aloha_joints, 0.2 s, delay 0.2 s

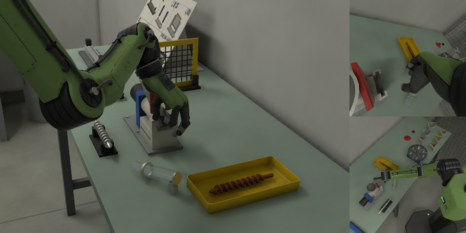R joints 4 29 98 -106 95, 407 -407 108, 2 14 -99, -14 -98 -14, 34, tips 15 22 124, 24 71 125, 6 71 125, -10 40 66. Torso joints 887. Camera -498 -746 615, 84 30 -45, 34 -94 1
[0.069, 0.507, 1.715, -1.846, 1.660, 0.36, 0.015, 0.022, 0.124, 0.024, 0.071, 0.125, 0.006, 0.071, 0.125, -0.010, 0.040, 0.066, 0.887]

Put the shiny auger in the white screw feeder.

[0.013, 0.432, 1.885, -1.870, 1.437, 0.35, 0.015, 0.022, 0.124, 0.024, 0.071, 0.125, 0.006, 0.071, 0.125, -0.010, 0.040, 0.066, 0.887]
